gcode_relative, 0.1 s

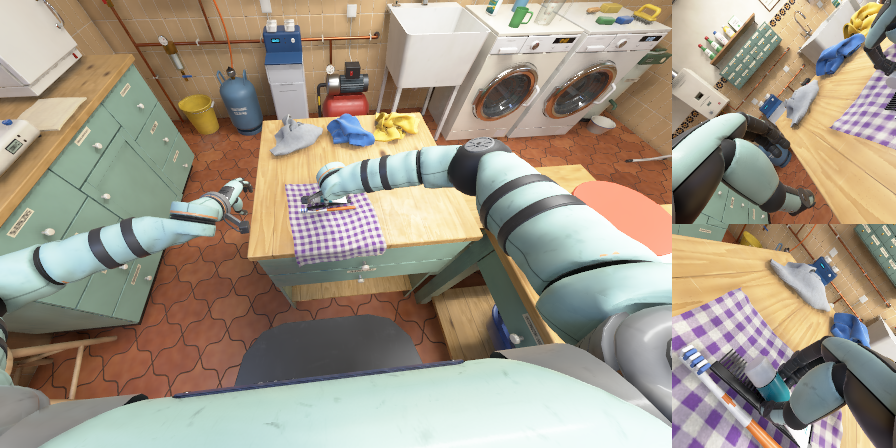R 555 -22 850, -1 0 -100, 100 9 -1, 21, tips 13 20 104, 18 53 105, 4 55 106. L 500 197 932, 33 -6 -94, -93 16 -34, 50, tips 13 -8 104, 18 -71 105, 3 -70 105. Base. Head -6 54. Camera 98 -6 1423, 53 -6 -85, -10 -100 1

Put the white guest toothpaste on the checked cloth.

T1 G91 G1 X0.2 Y0.3 Z-1.6 A0.0 B0.0 C0.0 S6.1
T2 G91 G1 X0.0 Y0.0 Z0.0 A0.0 B0.0 C0.0 S50.4
